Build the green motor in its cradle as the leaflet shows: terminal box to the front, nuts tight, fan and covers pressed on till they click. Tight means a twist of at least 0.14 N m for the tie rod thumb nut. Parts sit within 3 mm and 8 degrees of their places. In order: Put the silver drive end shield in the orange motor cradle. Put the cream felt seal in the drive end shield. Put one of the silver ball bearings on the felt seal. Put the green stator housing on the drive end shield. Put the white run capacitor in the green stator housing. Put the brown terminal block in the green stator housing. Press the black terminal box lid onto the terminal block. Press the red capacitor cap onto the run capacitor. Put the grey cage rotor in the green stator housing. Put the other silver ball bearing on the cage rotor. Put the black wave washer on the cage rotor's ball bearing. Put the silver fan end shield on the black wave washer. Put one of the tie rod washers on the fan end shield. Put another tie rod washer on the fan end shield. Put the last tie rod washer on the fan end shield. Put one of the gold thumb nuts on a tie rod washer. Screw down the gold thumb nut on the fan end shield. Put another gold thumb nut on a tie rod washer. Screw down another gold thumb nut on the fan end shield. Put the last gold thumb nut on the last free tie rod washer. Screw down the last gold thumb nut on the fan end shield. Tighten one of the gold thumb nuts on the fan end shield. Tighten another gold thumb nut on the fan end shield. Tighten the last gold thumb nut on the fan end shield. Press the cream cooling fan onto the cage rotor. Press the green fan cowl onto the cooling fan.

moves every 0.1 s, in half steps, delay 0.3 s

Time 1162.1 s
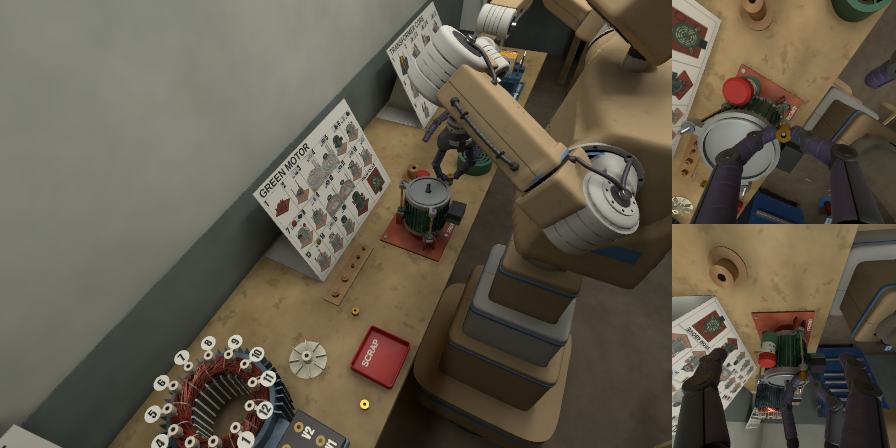C550 R563673461470584455583499444126t500425646i500574647e621595529 L558675434500600500600500498012t500514645i500486647e536578390

L502498496500546500500
L502498496500522500500
hold
hold
Lt500495498i500511495
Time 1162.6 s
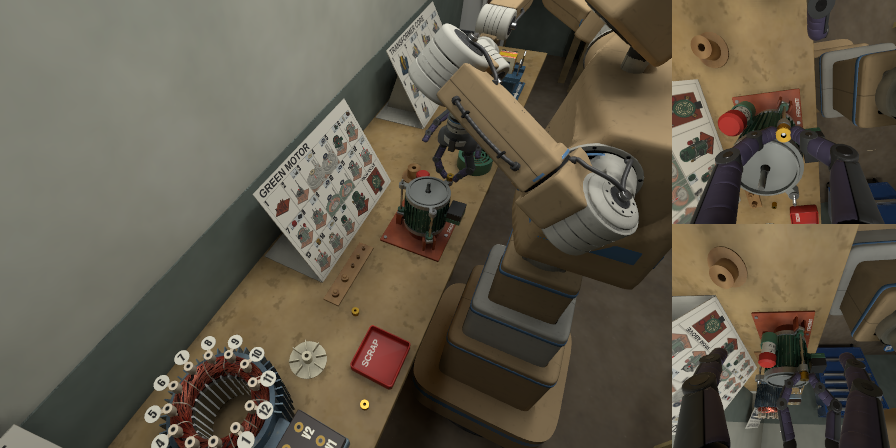C550 R563673461470584455583500444126t500425646i500574647e621595529 L558675434500600500579500439012t500514645i500486647e537577390

L502498496500500500500t500498500i500504499
Lt500501500i500499500
Lt500503500i500497500
Lt500505500i500496500
Lt500506500i500494499
Lt500504500
Li500498499
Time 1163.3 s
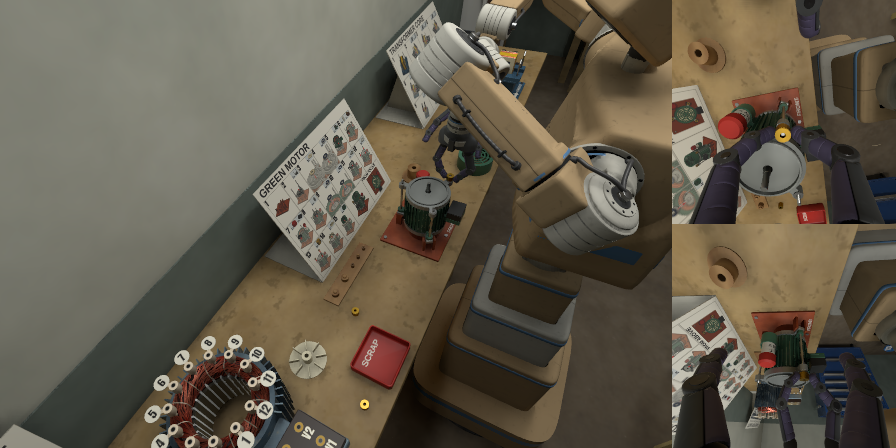C550 R563673461470584455583500444126t500425646i500574647e621595529 L558675433500600500578500438018t500517646i500482647e537577390

hold
hold
L500496498500486500500
L500496498500468500500
L500496498500436500500
L502498498500408500500
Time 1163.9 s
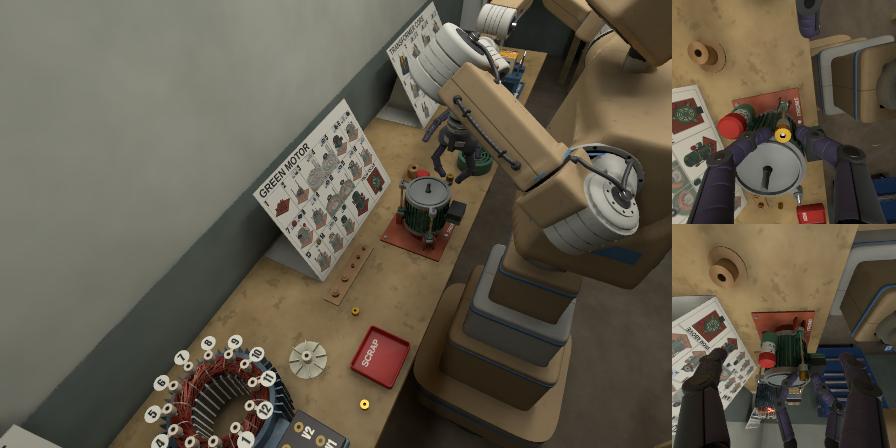C550 R563673461470584455583499444126t500425646i500574647e621595529 L558675434500600500578500438026t500521646i500479646e537577390

L500498496500392500500
L500498496502392500500
L500498498502392500500
L502498496500392500500i500500501
L502498496500390500500i500499501e498506504
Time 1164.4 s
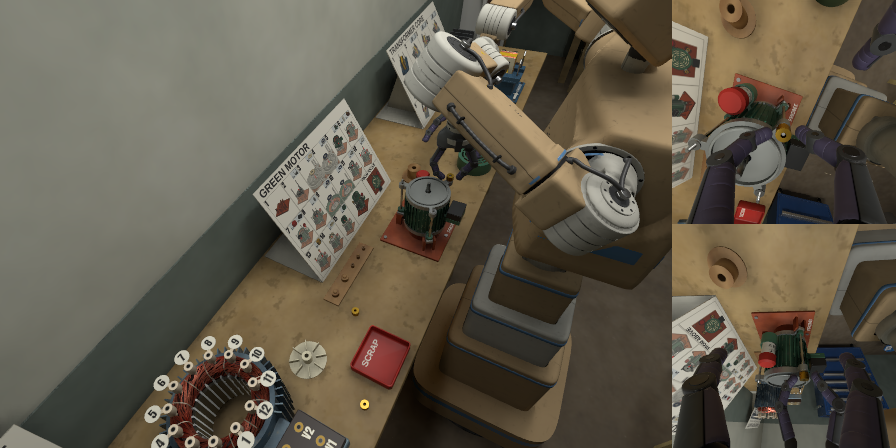C550 R563673461470584455583500444126t500425646i500574647e621595529 L558674434500600499600500505025t500521646i500479646e534582390

L502498496500390500500e500502502
L502498496500392500500e502500502
L502498496500390500500e502502502
L502496498500390500500e500502502
L504498498500392500500e502500502
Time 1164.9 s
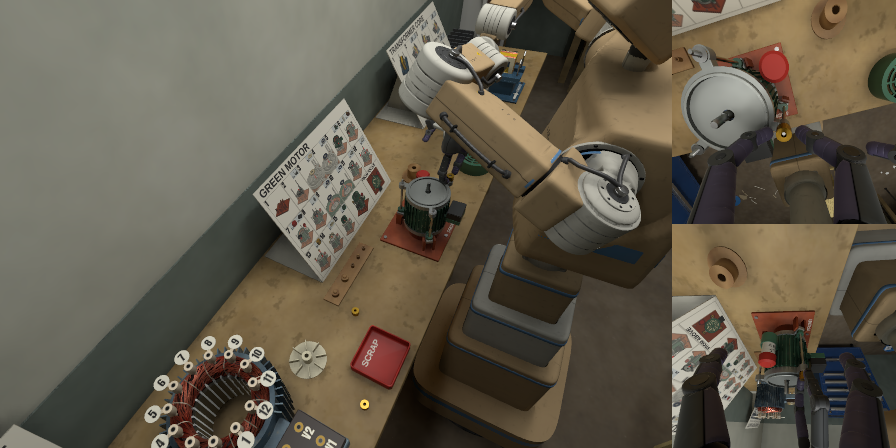C550 R563673461470584455583499444126t500425646i500574647e621595529 L558675434501600500552500586025t500521646i500480646e533584390

L502498498500392500500e500504500
L502498496500390500500e500500500
L500496496500390500500e498502500
L500496496500388500500e502494500
L500498496502392500500e500502500
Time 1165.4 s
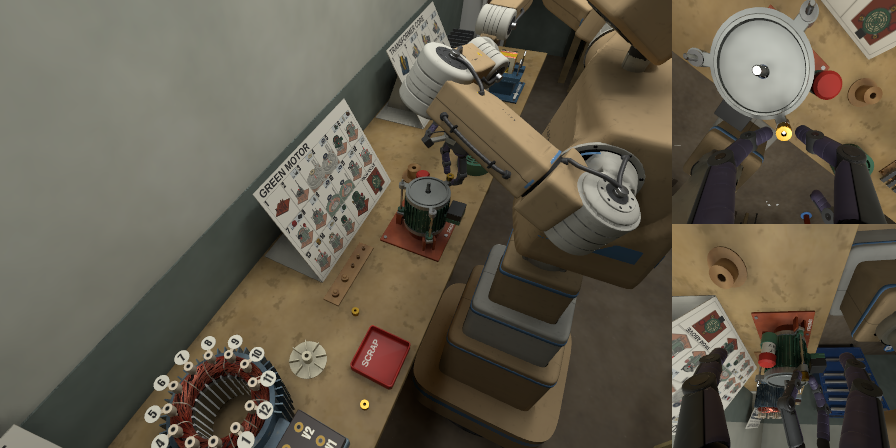C550 R563673461470584455583500444126t500425646i500574647e621595529 L558675434500600501458500591026t500521646i500479647e533584390

L500498496502390500500e500500500
L500498496500388500500e500502500
L502498498500390498500e500504502
L502498496500390500500e500500500
L502498496500390500500e498504500
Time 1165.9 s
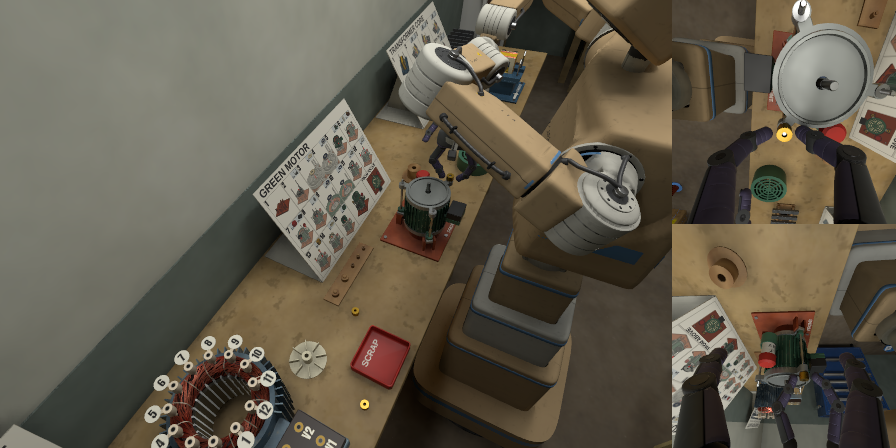C550 R563673461470584455583500444126t500425646i500574647e621595529 L558674434499600501401499514026t500521646i500479647e533584390

L502498496500390500500e500500500
L500498496500388500500e498504500
L500498496500390500500e500500500
L502498498502390500500e498502500
L502498498502390500500e496508500
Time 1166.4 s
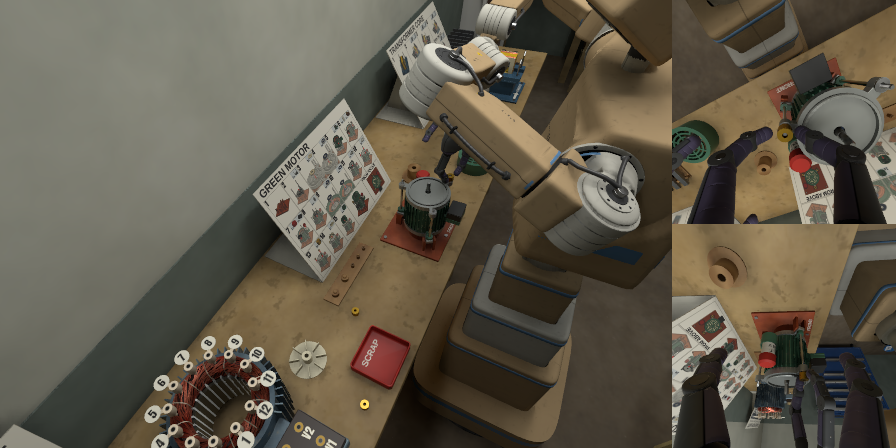C550 R563673461470584455583500444126t500425646i500574647e621595529 L558674433499600500434499425025t500520645i500479647e533584390

L502498498502394500500e494514500
L500498496500420500500e498506500
L500496498500450500500e502492500
L500498498500478500500e504492500
L502500498500492500500
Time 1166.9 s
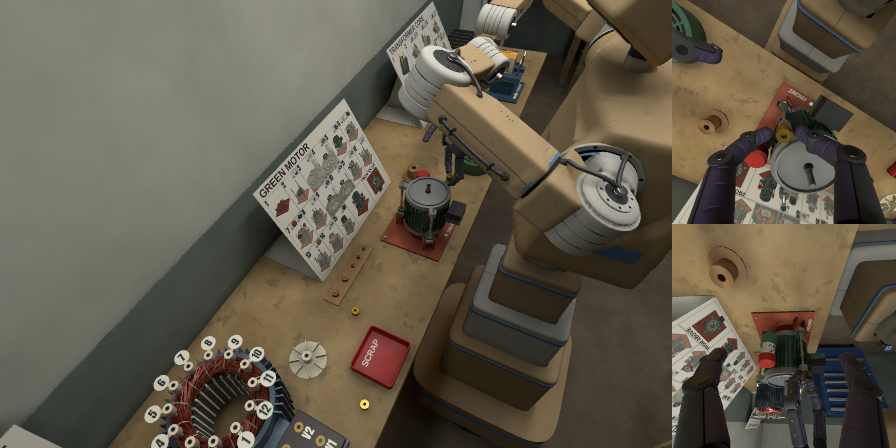C550 R563673461470584455583500444126t500425646i500574647e621595529 L558674434499600500522500403025t500521646i500479647e532586390

L502500496
hold
hold
Lt500496500i500505500
hold
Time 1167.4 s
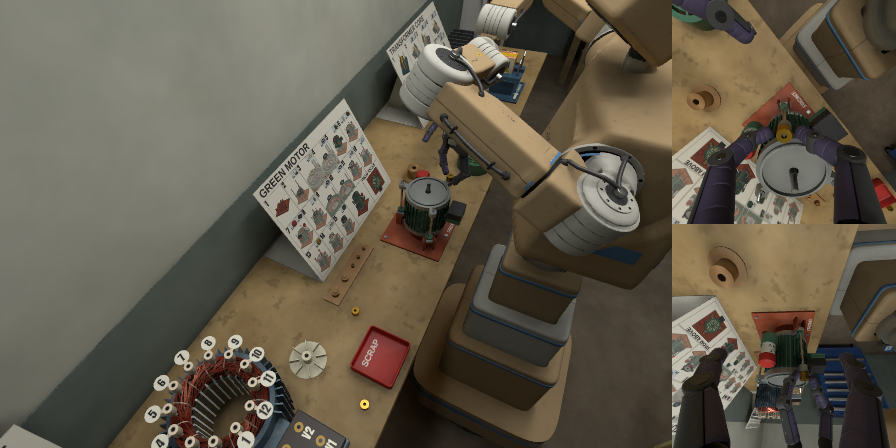C550 R563673461470584455583500444126t500425646i500574647e621595529 L558675434499600499537500407025t500521646i500479647e533585391

Lt500496500i500505500
Lt500496501i500505500
Lt500496501i500505500
Lt500499500i500502500
Lt500497498i500506497
Lt500494496i500511495
Lt500492496i500513494
